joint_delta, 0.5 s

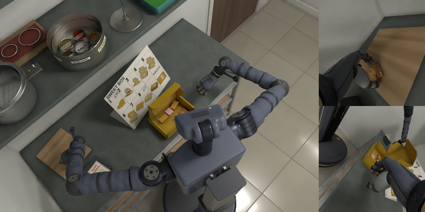R joints 37 70 -47 102 116 -72 -97, 432 -289 922, 19 16 -97, -34 94 9, 27, tips 15 26 124, 21 68 125, 4 68 125, -13 68 121, -27 70 109. L joints 87 69 -119 85 53 -71 117, 488 578 854, 0 0 -100, -10 -99 0, 62, tips 15 -8 124, 24 -85 125, 7 -85 125, -10 -40 66, -22 -39 59. Torso joints 726. Base. Camera -224 241 2392, 43 -15 -89, -48 -87 -9

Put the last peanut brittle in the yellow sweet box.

R501499500500499500501500t500499500i500500500m500500500r500500500l500500500 L484492499489497513510501t500500500i500500500m500500500r500500499l500500500
